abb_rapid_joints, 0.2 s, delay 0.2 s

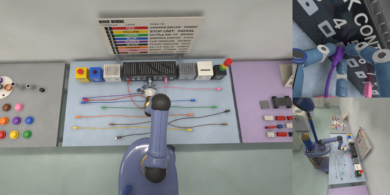R joints 6 61 9 121 2 -73 54, 633 7 53, 94 -2 -34, 14 -89 44, 18, tips 0 -18 146, 14 8 146, -15 9 146. Torso joints 590. Base. Camera 189 39 1264, 26 0 -97, -3 -100 0
MoveAbsJ [6.5,61.4,8.8,121.3,1.9,-72.8,53.8], vmax, fine, tool0;
g_MoveTo 18.3;
Set_thumb [0.0,-18.1,146.2];
Set_index [14.0,7.8,145.6];
Set_middle [-14.6,9.4,146.0];
Set_torso [589.7];
Set_base [0.0,0.0,0.0];

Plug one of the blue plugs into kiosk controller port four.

MoveAbsJ [6.8,57.3,9.5,127.0,4.5,-74.4,53.7], vmax, fine, tool0;
g_MoveTo 28.9;
Set_thumb [0.0,-23.4,146.7];
Set_index [19.9,11.8,146.8];
Set_middle [-20.0,11.6,146.7];
Set_base [-0.1,0.0,0.0];
